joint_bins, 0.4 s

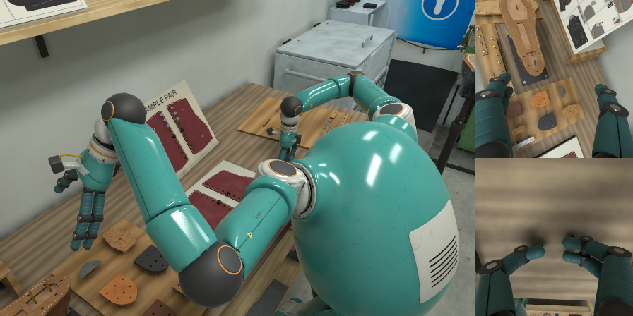R joints 98 60 -70 129 -95 88 -25, 383 -117 828, 0 0 -100, 42 -91 0, 24, tips 0 -22 129, 12 20 131, -12 20 130. L joints 117 146 -62 119 -94 104 -6, 244 626 1129, 20 54 -82, 98 -7 19, 126, tips 0 75 145, 12 -74 147, -12 -74 147. Torso joints 392. Base. Camera -338 676 1611, 64 -50 -58, -62 -79 0

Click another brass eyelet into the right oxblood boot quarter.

127 130 128 128 128 127 126 50 128 128 128 128 129 127 128 128 128 128 128 128 128 128 128 128 255 128 128 128 128 128 128 128 128 128 128 128 128 128
